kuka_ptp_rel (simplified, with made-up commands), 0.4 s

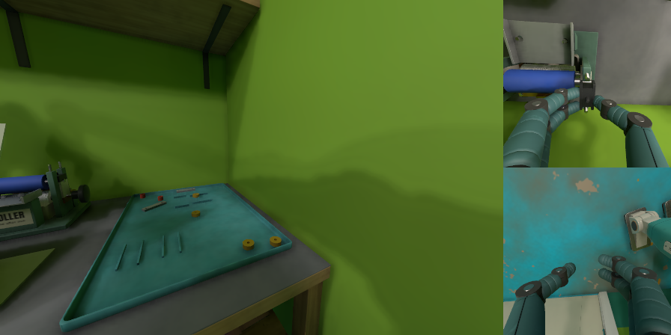R joints -1 34 -76 53 -31 -18 37, -83 -337 347, 0 0 -100, 34 94 0, 33, tips 0 -26 146, 12 24 147, -12 24 147. L joints 103 140 -127 45 -59 74 83, -58 847 972, -3 12 -99, -96 28 6, 15, tips 0 16 144, 12 -16 146, -12 -16 146. Torso joints 449. Base. Head 46 11. Camera 170 67 1047, 68 70 -19, 72 -70 0

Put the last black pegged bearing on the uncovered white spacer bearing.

R: PTP_REL {A1 0.01, A2 0.02, A3 -0.04, A4 0.07, A5 0.07, A6 -0.07, A7 -0.04}
R: GRIP(33.2)
L: PTP_REL {A1 1.40, A2 -0.05, A3 -1.73, A4 0.10, A5 -0.01, A6 -0.99, A7 -0.37}
L: GRIP(0.3)
